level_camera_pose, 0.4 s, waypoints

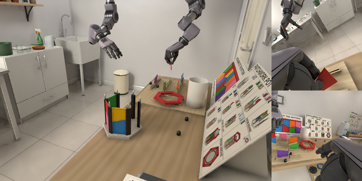R -120 243 1137, 46 89 -1, 44 -24 -87, 96, tips 15 -12 123, 26 105 124, 5 106 125, -16 106 122, -40 102 103. L 235 276 1129, 0 100 0, 99 0 -13, 0, tips 15 -39 124, 21 -52 125, 5 -53 124, -12 -43 56, -28 -40 51. Base. Camera 426, 1 39 92, 100 -2 0
R470561534546589499544476413096t500500500i500500500m500500500r500500500l500500500 L559569532500600500599500487000t500500500i500500500m500500500r500500500l500500500 B500500500

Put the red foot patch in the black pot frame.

L559566532500600500599500516000t502485494i499510496m500505497
